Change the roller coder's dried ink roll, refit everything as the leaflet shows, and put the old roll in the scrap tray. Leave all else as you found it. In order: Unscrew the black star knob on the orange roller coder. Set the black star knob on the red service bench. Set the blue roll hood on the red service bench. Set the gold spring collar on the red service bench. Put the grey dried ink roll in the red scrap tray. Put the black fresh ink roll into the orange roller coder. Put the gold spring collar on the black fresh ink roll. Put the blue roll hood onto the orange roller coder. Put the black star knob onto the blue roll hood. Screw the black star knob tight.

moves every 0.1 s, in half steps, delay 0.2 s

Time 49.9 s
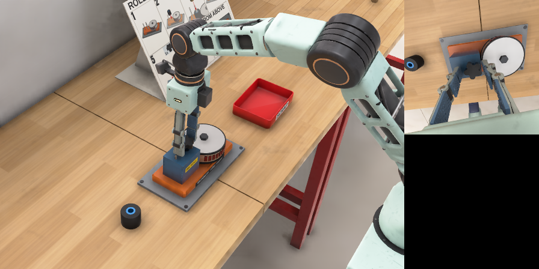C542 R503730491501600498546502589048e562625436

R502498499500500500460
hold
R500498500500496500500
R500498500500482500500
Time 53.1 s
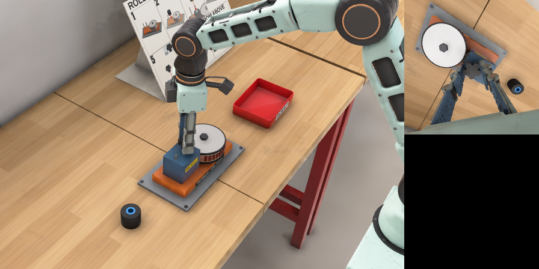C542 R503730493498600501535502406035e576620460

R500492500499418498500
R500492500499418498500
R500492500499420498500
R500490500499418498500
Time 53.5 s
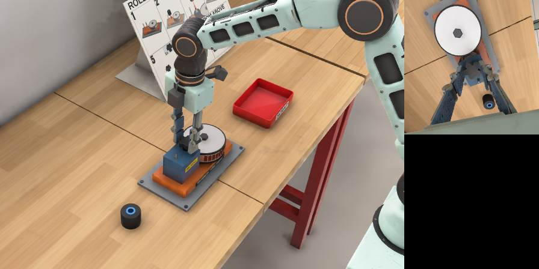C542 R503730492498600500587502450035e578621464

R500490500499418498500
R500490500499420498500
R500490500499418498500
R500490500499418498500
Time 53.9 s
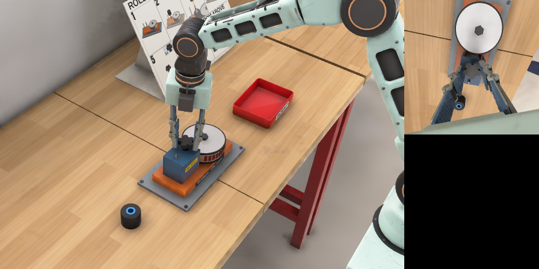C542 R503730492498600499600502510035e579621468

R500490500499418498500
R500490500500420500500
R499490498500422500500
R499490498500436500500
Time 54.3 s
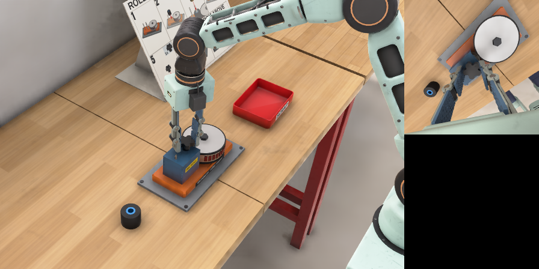C542 R503730491500600498575502566035e581623472

R499490498500454500500
R499490498500476500500
R497490500500492500500
hold
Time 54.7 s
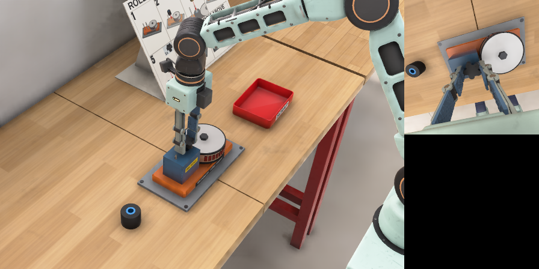C542 R503730491501600498554502584035e582624475

hold
R499490498500500500514
R499490498500500500510
hold
hold
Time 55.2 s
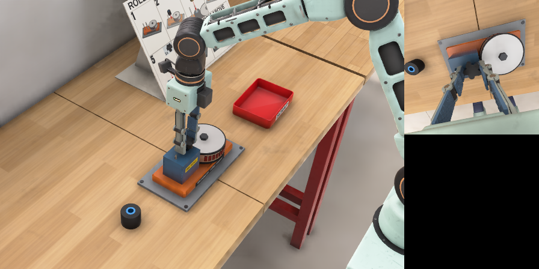C542 R503728491500600498553502585041e582623475

R501504502500502500508
R503504500
R503504500500512500500
R501502502500532500500
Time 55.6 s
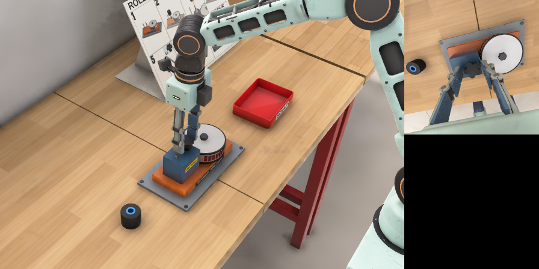C542 R503728491500600498553502585054e582623475

R500500500500558500500
R500500500500584500500
R500500500500598500500
R500500500500602500500
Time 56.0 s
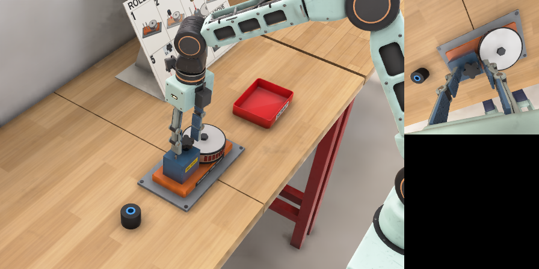C542 R503729491500600498578502563054e581622472

R500500500500602500500
R500498500500602500500
R500498500502604499500
R500500500500602497500
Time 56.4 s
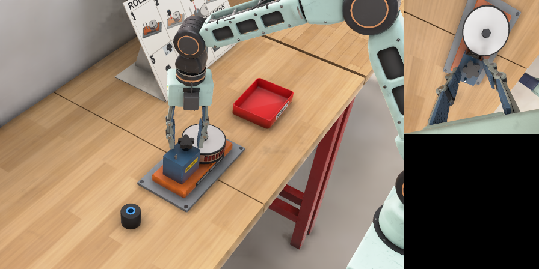C542 R503729492498600499599502490054e579621467

R500502500500602500500
R500502500500602500500
R502500499500602500500
R500498500500604500500
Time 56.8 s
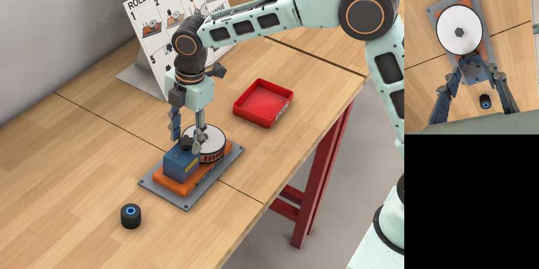C542 R503729492498600500563501423054e577620462

R500498500500604500500
R500500500500602500500
R500500500502602499500
R500500500502604499500
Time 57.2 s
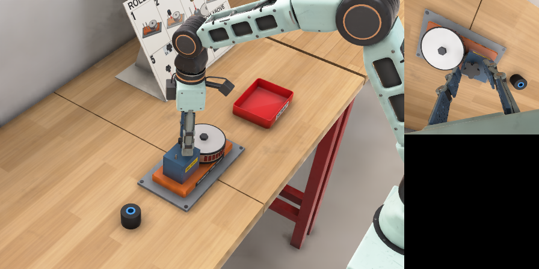C542 R503729492499600501490501401054e575620458

R499500498500602500500
R500500500500602500500
R500500500500602500500
R500500500500602500500
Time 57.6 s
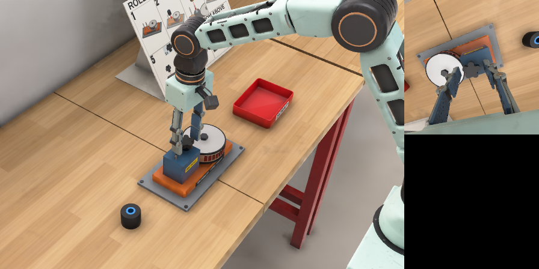C542 R504729492501600502422502437054e572620453

R500500500500602500500
R500500500500602500500e487504472
R500500500502602499500
R500500500502602499500
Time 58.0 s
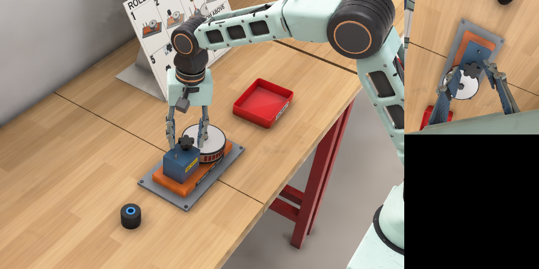C542 R504729492502600501401502510054e570621448

R500500500500602500500
R500500500500602500500
R500500500502602499500
R500500500502602499500
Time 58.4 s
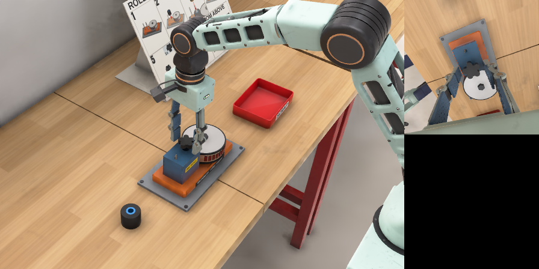C542 R504729492502600499437502577054e567622443

R500500500500604500500
R500500500500602500500
R500500500500590500500
R500502500502570499500
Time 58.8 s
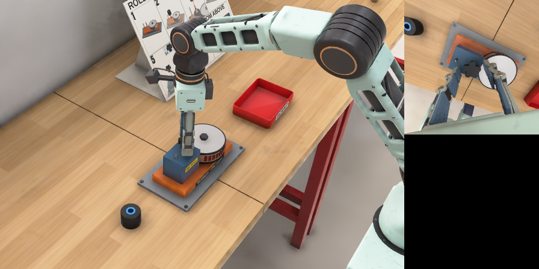C542 R504729491501600498520502598054e564624438

R500504500502544499492
R499506498500518500500
R502506499
hold
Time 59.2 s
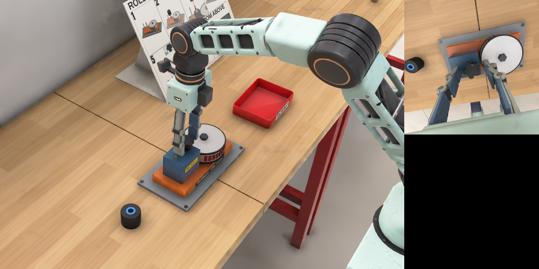C542 R503729491501600498553501585051e562625436

hold
R500500500500500500460
R500500500500500500460
R500500500500500500460
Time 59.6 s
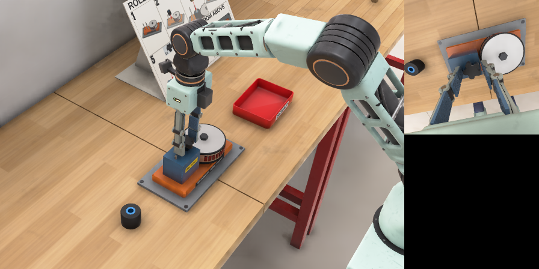C542 R503730491501600498553502584044e562625436

hold
hold
hold
hold
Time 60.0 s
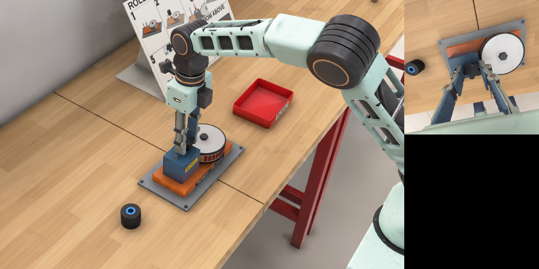C542 R503730491501600498554502584035e562625436

hold
R500500500500482500500
R500498500500462500500
R500498500500442500500
R500498500500426500500
R500498500500418500500
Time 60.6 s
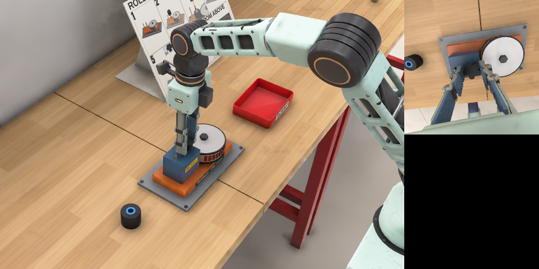C542 R504730491501600498530502595035e563625438

R500498500500418500500
R500498500500418500500
R500496500498418501500
R500496500498418501500
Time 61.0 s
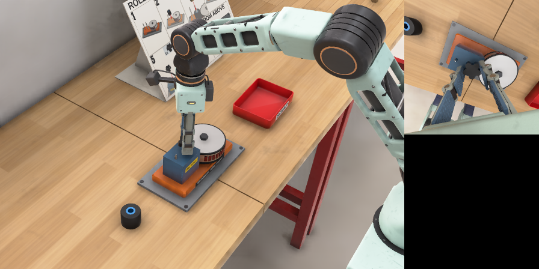C542 R504730491502600499476502597035e566623442

R500496500498418501500
R499496498498418501500
R499496498498420501500
R499496498498418501500
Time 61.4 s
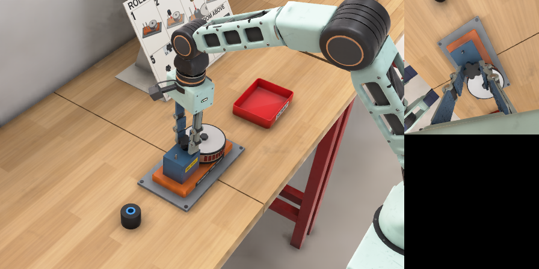C542 R504730492502600500423502564035e568621445

R499496498497418500500
R500496500497418500500
R500496500499418498500
R502496499499418498500
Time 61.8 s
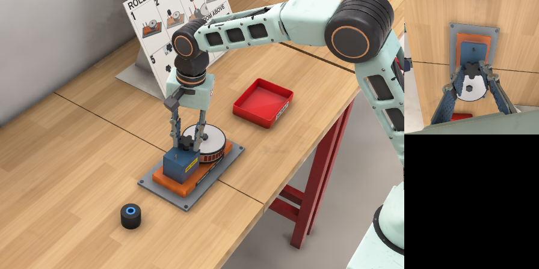C542 R504730492502600502400502500035e571621449

R502496499499418498500
R502496499499418498500
R502496499499418498500
R502494499499418498500
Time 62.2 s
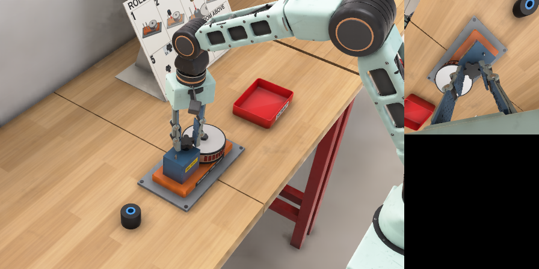C542 R504730493500600502415502448035e573620453

R502494499499418498500
R502494499499420498500
R500494500499420498500
R500494500499418498500
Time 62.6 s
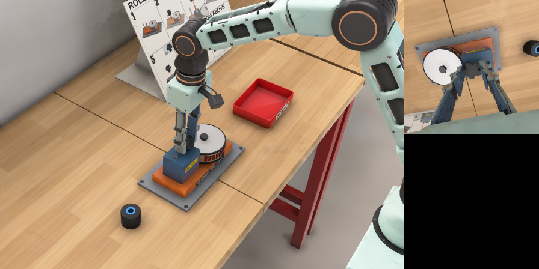C542 R504730493499600502461502408035e574620457

R502494499500418500500
R502494499500418500500
R501494502500418500500
R501494502500418500500
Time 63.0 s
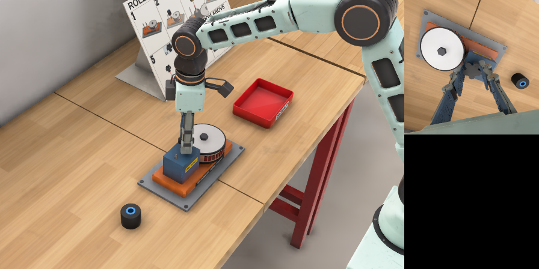C542 R503730493498600501522502403035e576620460

R501494502500418500500
R501494502500418500500
R501494502500418500500
R501492502500418500500
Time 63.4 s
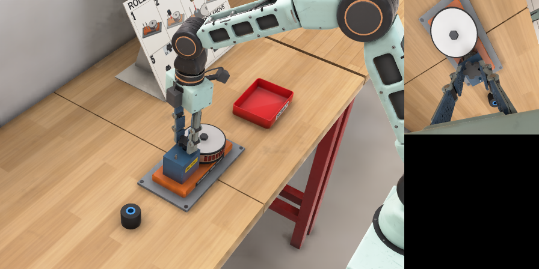C542 R503730492498600500580501440035e578621464

R500492500500420500500
R500492500500420500500
R500492500500418500500
R500492500500418500500
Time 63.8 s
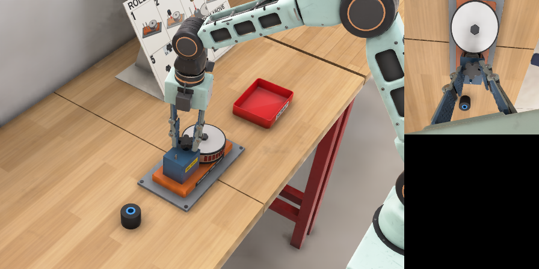C542 R503730492499600499600501490035e579622468

R500492500500418500500
R498492501500418500500
R498492501500420500500
R498492501500436500500
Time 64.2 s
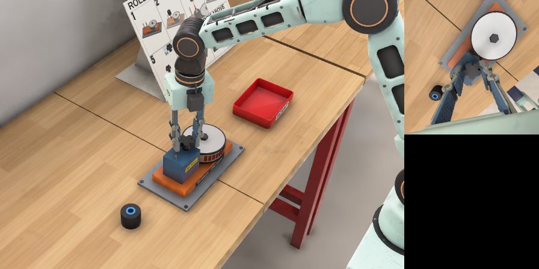C542 R503730491500600498586501551035e581623472

R498492501500454500500
R497492500500476500500
R497492500500492500500
hold
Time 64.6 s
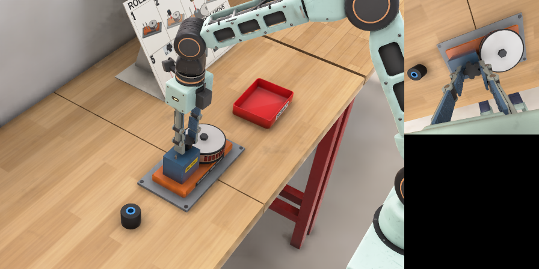C542 R503729491501600498556501583035e582624475

hold
R497492500500502500514
R497492500500502500510
hold
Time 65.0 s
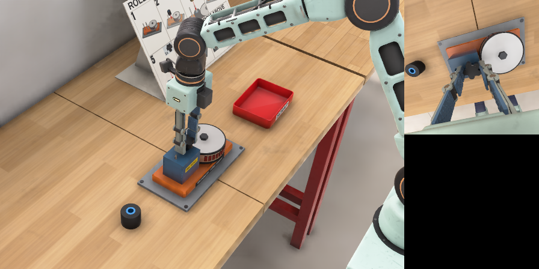C542 R503729491501600498556501583036e582624475

hold
R503502500500500500508
R504502502
R501502502500512500500
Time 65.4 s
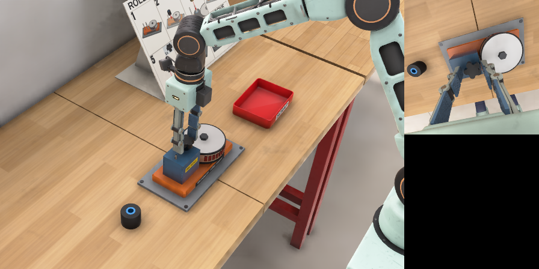C542 R503728491500600498556501583046e582623475

R500502500500532500500
R500500500500558500500
R502500499500584500500
R500500500500598500500
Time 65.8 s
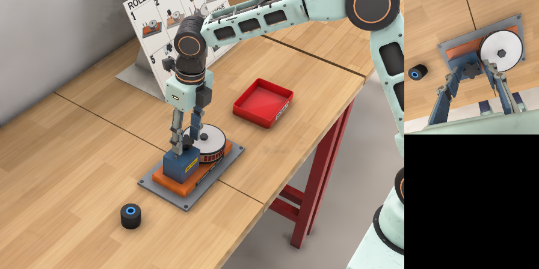C542 R503729491500600498569501572054e582623473

R500500500500604500500
R500498500500602500500
R500498500500602500500
R500500500500604500500
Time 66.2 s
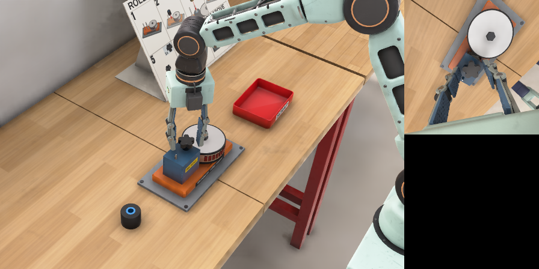C542 R503729492499600498600502506053e580621468

R500500500500604500500
R500500500500602500500
R500500500500602500500
R500500500499602498500
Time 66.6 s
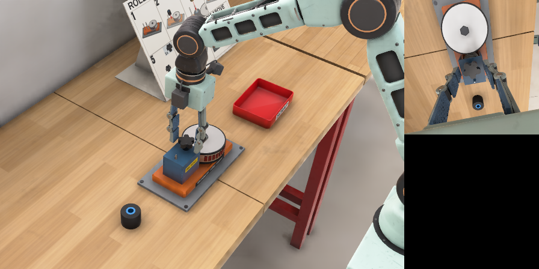C542 R503729492498600500575502434053e578620463

R500500500499602498500
R500500500502602499500
R500500497502602499500
R500500497500604500500
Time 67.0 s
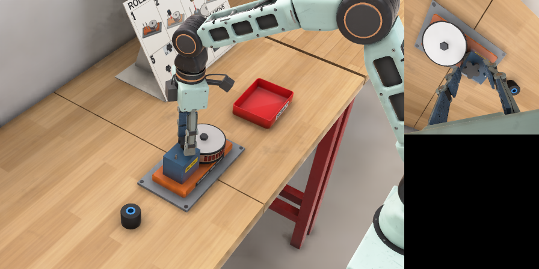C542 R503729492499600501497501400053e575620459

R500500500500604500500
R498500501500602500500
R500500500500602500500
R501500502502602499500
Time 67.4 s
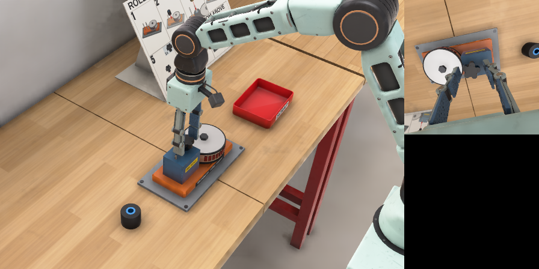C542 R504729492500600502427501432053e573620454

R500500500502602499500e485502474
R500500500500604500500
R500500500500604500500
R501500502500602500500
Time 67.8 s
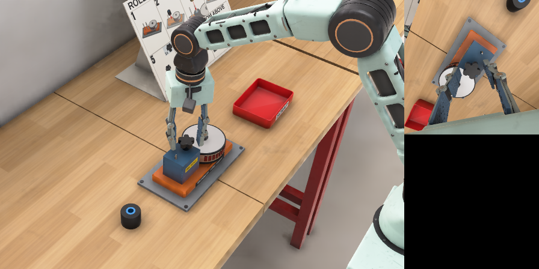C542 R504729492502600501400502504054e570621449

R499500498500602500500
R499500498502602499500
R500500500502602499500
R500500500500604500500
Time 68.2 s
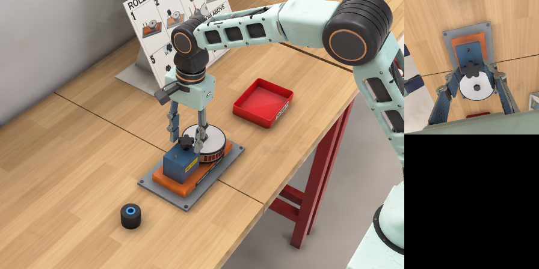C542 R504729492502600499425502566053e568622445

R500500500500604500500
R500500500502602499500
R500500500502602499500
R500500500501590502500
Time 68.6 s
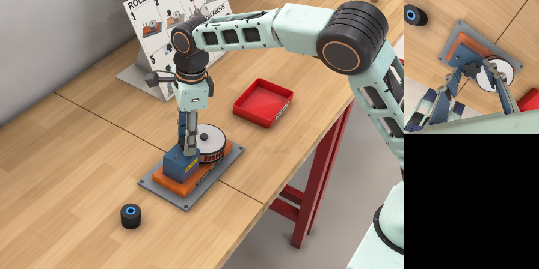C542 R504729491502600498494502600053e565623440

R500500500500570500500
R500502500500544500492
R500506500500518500500
R502506499
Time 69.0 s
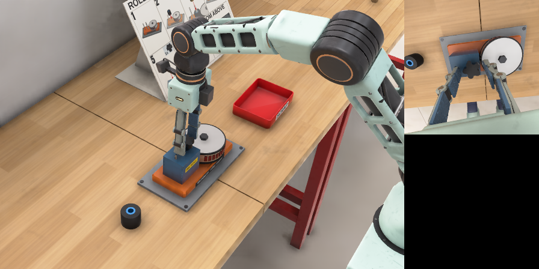C542 R503729491500600498552502585053e563625436

hold
R500502500500500500500
R500500500500500500460
R500500500500500500460
